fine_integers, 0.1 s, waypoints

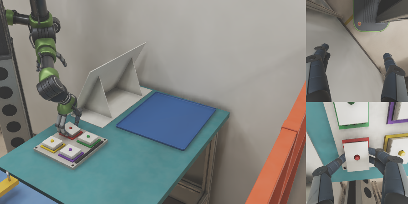R 126 -361 899, -1 -2 -100, -78 -62 3, 44, tips 0 -31 145, 12 31 146, -12 31 146. L 99 220 945, 12 -1 -99, -99 9 -12, 126, tips 0 75 145, 12 -74 147, -12 -74 147. Base. Camera 75 -1545 1695, 29 81 -50, 94 -33 1
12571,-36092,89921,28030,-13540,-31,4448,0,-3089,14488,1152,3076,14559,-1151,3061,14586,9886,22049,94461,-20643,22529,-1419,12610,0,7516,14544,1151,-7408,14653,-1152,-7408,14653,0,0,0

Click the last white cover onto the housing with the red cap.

12643,-35911,89926,28060,-13570,-68,3077,0,-3090,14388,1151,3076,14659,-1151,3061,14686,9953,21946,94495,-20647,22534,-1394,12610,0,7519,14543,1151,-7410,14652,-1152,-7410,14652,6,-13,2
